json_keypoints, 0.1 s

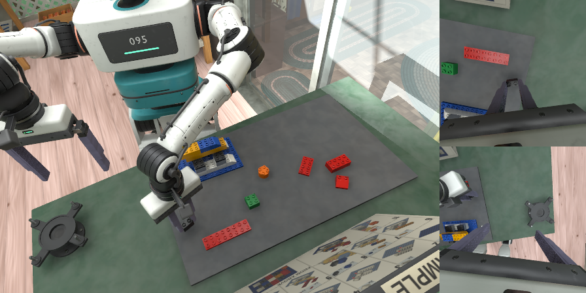R 495 -155 237, 0 0 -100, 0 -100 0, 128. L 574 56 49, 1 0 -100, 56 -83 1, 30. Base. Camera 895 177 718, -64 0 -77, 13 99 -10
{"right": {"points": [495.1, -154.8, 356.6, 495.2, -80.6, 236.7, 495.0, -228.6, 236.5]}, "left": {"points": [572.9, 56.6, 169.0, 587.7, 35.4, 49.1, 559.4, 77.2, 48.8]}, "base": [0.0, 0.0, 0.000]}

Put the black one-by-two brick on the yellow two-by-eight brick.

{"right": {"points": [494.5, -154.5, 356.8, 494.7, -80.4, 236.9, 494.6, -228.4, 236.7]}, "left": {"points": [533.9, 80.2, 218.0, 539.7, 59.9, 98.1, 529.0, 99.3, 97.9]}, "base": [-0.1, 0.0, 0.000]}
